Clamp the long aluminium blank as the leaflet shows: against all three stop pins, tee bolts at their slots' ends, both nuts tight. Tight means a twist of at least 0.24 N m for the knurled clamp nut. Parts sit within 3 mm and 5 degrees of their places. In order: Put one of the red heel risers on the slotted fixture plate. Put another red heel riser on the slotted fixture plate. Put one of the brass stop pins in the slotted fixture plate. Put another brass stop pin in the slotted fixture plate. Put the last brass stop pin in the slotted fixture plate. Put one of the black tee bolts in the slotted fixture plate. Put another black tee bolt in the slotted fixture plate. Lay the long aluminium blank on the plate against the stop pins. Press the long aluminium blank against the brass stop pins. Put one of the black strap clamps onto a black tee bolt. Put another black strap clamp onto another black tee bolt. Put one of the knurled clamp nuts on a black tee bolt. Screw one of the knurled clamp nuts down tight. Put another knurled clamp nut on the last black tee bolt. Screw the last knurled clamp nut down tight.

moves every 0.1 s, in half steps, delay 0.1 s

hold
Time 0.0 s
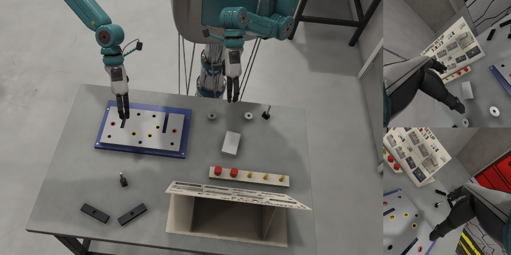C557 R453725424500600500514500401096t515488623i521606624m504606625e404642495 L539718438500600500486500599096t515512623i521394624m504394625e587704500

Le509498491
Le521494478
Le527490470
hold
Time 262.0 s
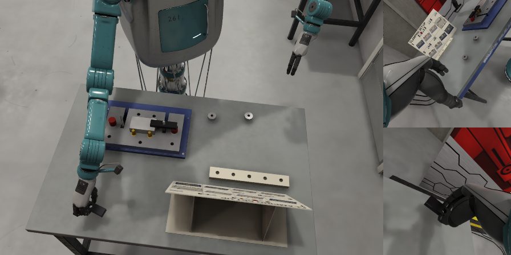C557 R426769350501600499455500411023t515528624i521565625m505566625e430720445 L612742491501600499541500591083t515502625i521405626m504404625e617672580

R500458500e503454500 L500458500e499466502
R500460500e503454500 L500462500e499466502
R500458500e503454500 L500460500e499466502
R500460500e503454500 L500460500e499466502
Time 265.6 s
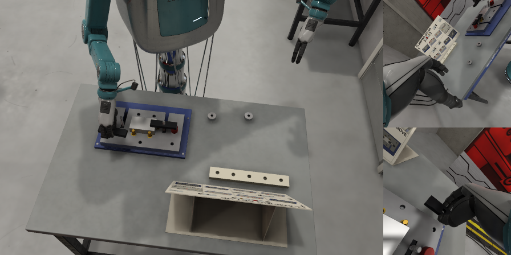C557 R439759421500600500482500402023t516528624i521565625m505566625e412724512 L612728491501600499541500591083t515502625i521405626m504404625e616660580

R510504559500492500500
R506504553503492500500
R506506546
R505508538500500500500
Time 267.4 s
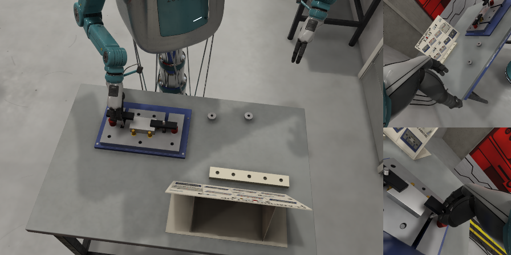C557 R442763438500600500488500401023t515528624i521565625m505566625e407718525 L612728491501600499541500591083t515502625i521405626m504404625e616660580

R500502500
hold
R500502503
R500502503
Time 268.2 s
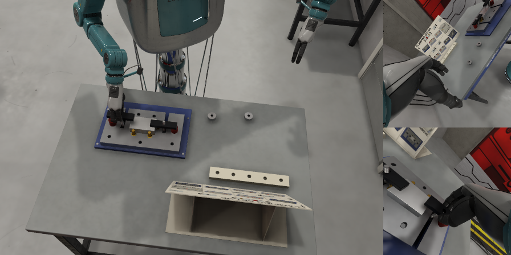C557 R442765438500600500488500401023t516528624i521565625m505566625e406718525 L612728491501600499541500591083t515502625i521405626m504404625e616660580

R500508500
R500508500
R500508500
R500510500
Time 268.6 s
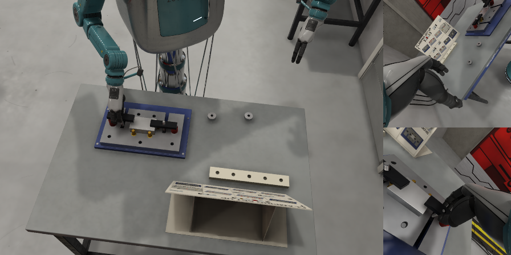C557 R442767438500600500488500401023t516528624i521565625m505566625e406718525 L612728491501600499541500591083t515502625i521405626m504404625e616660580

R500510500
R502510501
R502508501
R500506500
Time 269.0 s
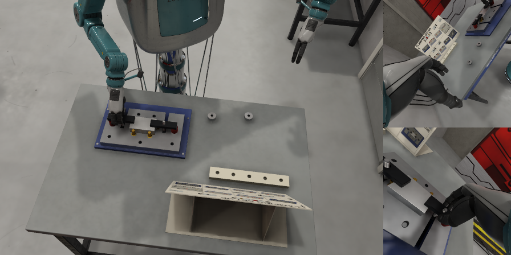C557 R442770438500600500488500401023t515528624i521565625m505566625e407718525 L612728491501600499541500591083t515502625i521405626m504404625e616660580

hold
R500502500
R500502500
R500502500
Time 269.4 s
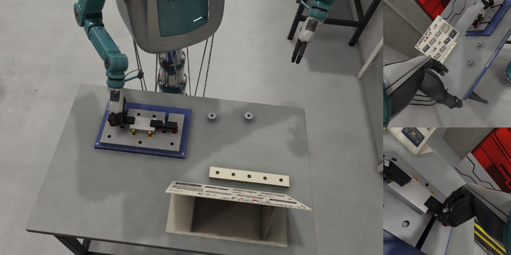C557 R442771438500600500488500401023t515528624i521565625m505566625e407718525 L612728491501600499541500591083t515502625i521405626m504404625e616660580

hold
R499502502
R499502502t502515496m499496499
R499502502
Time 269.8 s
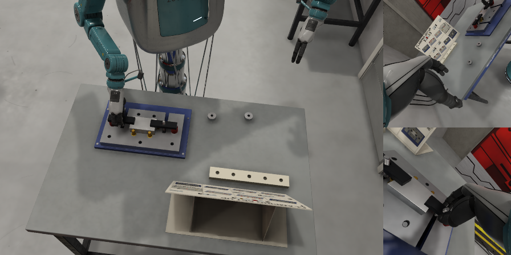C557 R442771438500600500488500401023t516528624i521565625m504566625e407718526 L612728491501600499541500591083t515502625i521405626m504404625e616660580

R498504499
hold
R500498500
hold
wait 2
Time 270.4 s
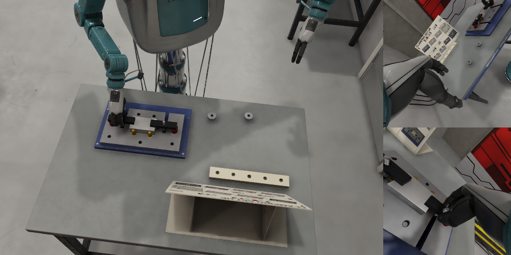C557 R442771438500600500488500401023t516528624i521565625m503566625e407718526 L612728491501600499541500591083t515502625i521405626m504404625e616660580

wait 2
R500500500t501509498i500494499m500498499
Rt500502500i500499500m500499500
Rt500499500i500501500m500501500
Rt500499500i500501500m500502500
Rt500498500i500502500m500502500
Rt500498500i500502500m500503500
Rt500493500i500508500m500507500
Rt500489500i500512500m500512500
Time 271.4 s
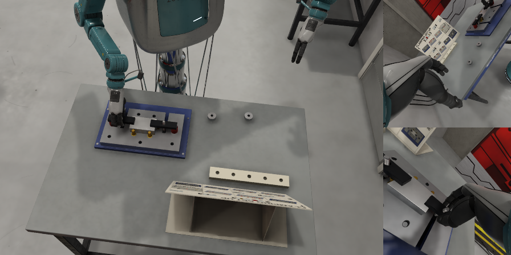C557 R442771438500600500488500401033t515523624i521570626m503571625e407718526 L612728491501600499541500591083t515502625i521405626m504404625e616660580

Rm501509500
hold
hold
hold
hold
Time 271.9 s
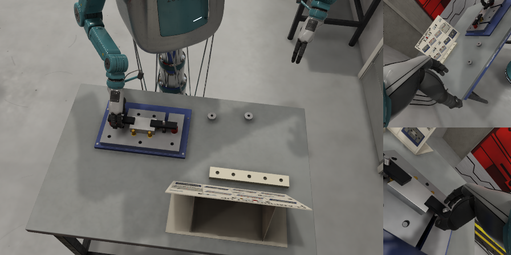C557 R442771438500600500488500401051t515514624i521580626m504580625e407718526 L612728491501600499541500591083t515502625i521405626m504404625e616660580

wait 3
R500488500
R500474500
R500458500
R503448500500498500500t500499500i500501500m500501500
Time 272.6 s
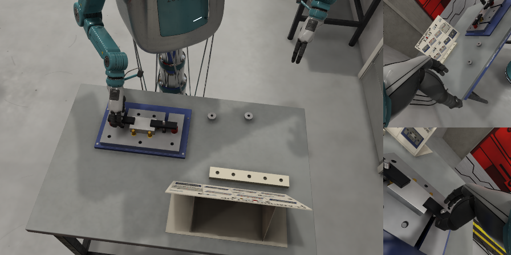C557 R442766438500600500488500401051t515514624i521580626m504580625e407718525 L612728491501600499541500591083t515502625i521405626m504404625e616660580

R520450502500492500500
R540460506500484500500t500499500m500501500
R562478510502476501500t500499500
R577492513500470500500t500498500i500501500m500501500
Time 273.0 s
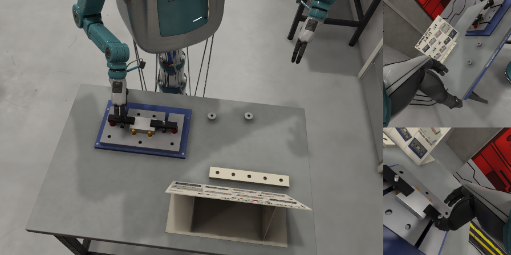C557 R449758440500600500499500400053t515513624i521581626m504581625e407719522 L612728491501600499541500591083t515502625i521405626m504404625e616660580

R585500512500468500500
R586502510501468498500i500502500m500502500e514516466
R585502512501468498500
R586500514501466498500t500499500i500502500
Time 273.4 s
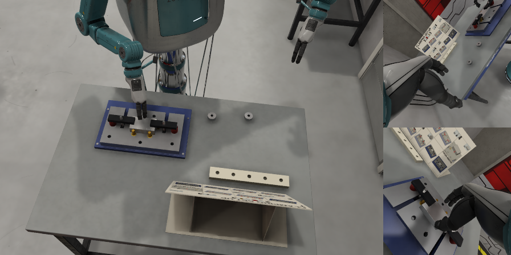C557 R467758442499600500522500402056t515511625i521582626m504583625e411722516 L612728491501600499541500591083t515502625i521405626m504404625e616660580

R586500514501466498500m500501500
R584502516501468498500t500498500m500501500
R583502515501468498500m500501500
R582500512498468499500t500498500i500501500m500502500
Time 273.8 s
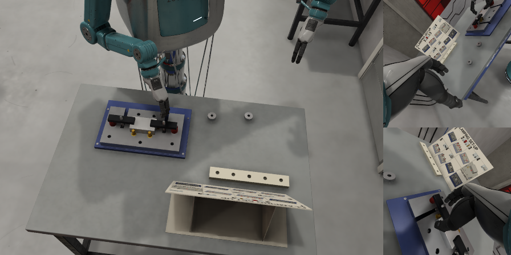C557 R485758445500600501545501411058t515510625i521584626m504584625e417726509 L612728491501600499541500591083t515502625i521405626m504404625e616660580

R583500510498468499500m500501500e531510453
R583502510501468498500i500502500m500502500e524506436
R576506510501468498500t500499500m500501500
R569512510501470498500t500497500i500503500m500502500
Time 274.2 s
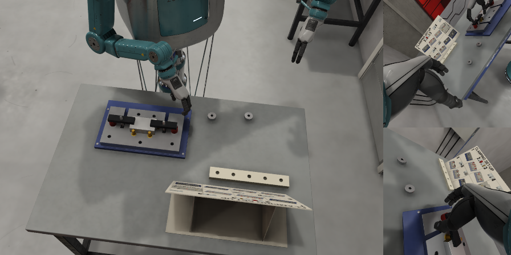C557 R503759448499600500565500424061t515509625i521585626m504585625e424727498 L612728491501600499541500591083t515502625i521405626m504404625e616660580

R573520515501474498500m500502500e531502456
R579530517501478498500t500497500i500503500m500503500e533500447
R579538520501480498500t500498500e533496443
R577544523501480498500t500497500i500503500m500503500e534494448
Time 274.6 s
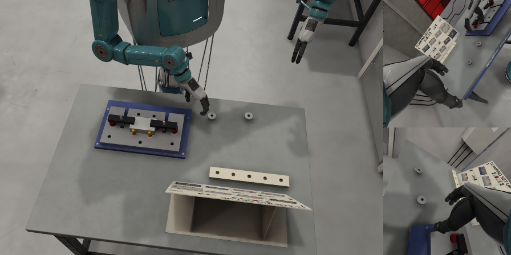C557 R519765451500600501577501436068t515506625i521588626m504588625e431727488 L612728491501600499541500591083t515502625i521405626m504404625e616660580

R568544522500478500500
R557544516498480499500m500502500
R541544512500486497500
R523544506
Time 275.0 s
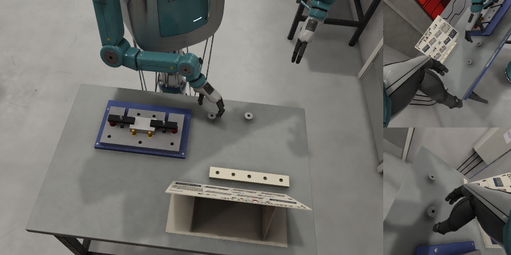C557 R531774455499600500585500447072t515503625i521590626m504591625e439727483 L612728491501600499541500591083t515502625i521405626m504404625e616660580

R509538504
R503530502
R500516500
hold
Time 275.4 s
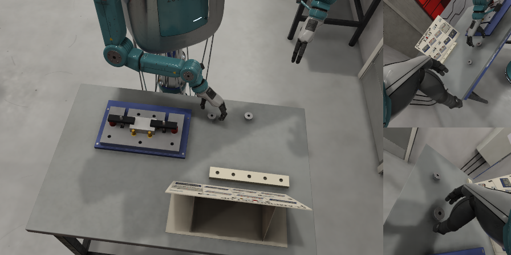C557 R532780455500600500585500448072t515503625i521590626m504591625e441727484 L612728491501600499541500591083t515502625i521405626m504404625e616660580

hold
R500500500
hold
Rt500498500i499503500m500494499
Rt500493500i497508500m500474490
Rt500488500i495512499m501460473
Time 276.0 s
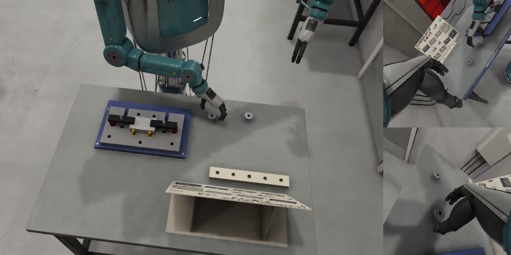C557 R532780455500600500585500448071t515501625i520595626m504580622e441727484 L612728491501600499541500591083t515502625i521405626m504404625e616660580

Rt500488499i495511498m502464458
Rt500492498m503480466
Rt500496499
Rm500498493
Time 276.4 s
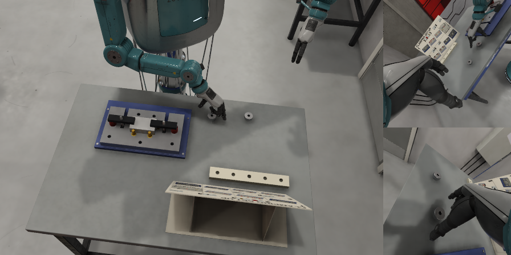C557 R532780455500600500585500447071t515488623i515605624m506544580e441727484 L612728491501600499541500591083t515502625i521405626m504404625e616660580

Rm500500495
R500502500t500504501i500497501m500500496
R498506499t500503501i500498501
R500510497t500509502i500492502m500500497
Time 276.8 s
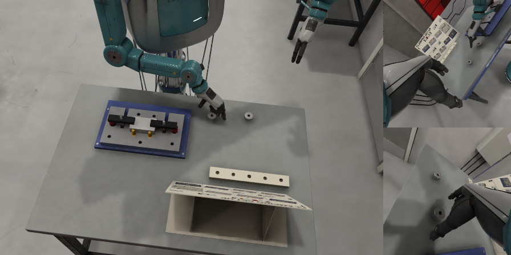C557 R532781455500600500585500448066t515491624i515602625m506543575e441727484 L612728491501600499541500591083t515502625i521405626m504404625e616660580

R501512498t500506501i500496501m500500499
R501514498t500507500i500493500
R501516498t500509499i500490499m500500501
R501516498t500509499i500490499
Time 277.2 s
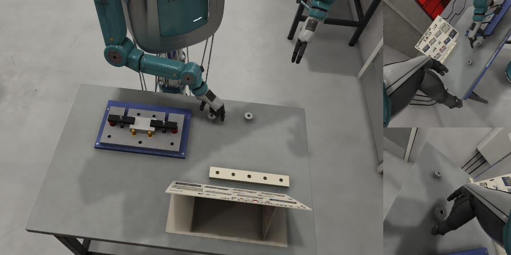C557 R532784455500600500585500448052t515501625i515592626m506543574e441727484 L612728491501600499541500591083t515502625i521405626m504404625e616660580

R500514500t500511500i500490500
R500512500t500504500i500496500
R502508501t500508500i500491500m500500498
R500506500t500503500i500496500m500501500
